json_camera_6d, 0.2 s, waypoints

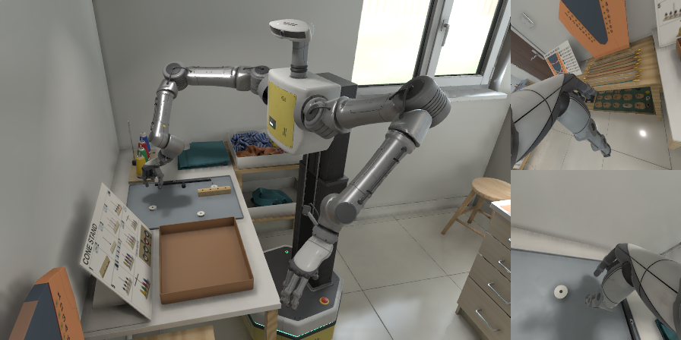R -454 68 1605, -4 90 43, -95 -17 26, 27, tips 14 20 134, 17 81 136, 7 47 80, -11 44 71. L 119 310 958, -2 87 49, 67 -35 65, 104, tips 9 10 133, 25 -112 135, 6 -113 135, -11 -113 131. Base. Camera 948, 2 -87 -49
{"right": {"position": [-0.454, 0.068, 1.605], "rotation": [-0.307, 0.401, -0.863, -0.951, -0.168, 0.260], "gripper": 0.027, "thumb": [0.014, 0.020, 0.134], "index": [0.017, 0.081, 0.136], "middle": [0.007, 0.047, 0.080], "ring": [-0.011, 0.044, 0.071]}, "left": {"position": [0.119, 0.310, 0.958], "rotation": [-0.743, -0.339, 0.577, 0.669, -0.353, 0.654], "gripper": 0.104, "thumb": [0.009, 0.010, 0.133], "index": [0.025, -0.112, 0.135], "middle": [0.006, -0.113, 0.135], "ring": [-0.011, -0.113, 0.131]}, "base": [0.000, 0.000, 0.000]}

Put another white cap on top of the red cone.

{"right": {"position": [-0.450, 0.095, 1.574], "rotation": [-0.306, 0.398, -0.865, -0.951, -0.168, 0.259], "gripper": 0.027, "thumb": [0.014, 0.021, 0.134], "index": [0.017, 0.081, 0.136], "middle": [0.007, 0.047, 0.080], "ring": [-0.011, 0.044, 0.070]}, "left": {"position": [0.119, 0.309, 0.958], "rotation": [-0.743, -0.339, 0.577, 0.669, -0.352, 0.654], "gripper": 0.104, "thumb": [0.009, 0.010, 0.133], "index": [0.025, -0.112, 0.135], "middle": [0.006, -0.113, 0.135], "ring": [-0.011, -0.113, 0.131]}, "base": [0.000, 0.000, 0.000]}
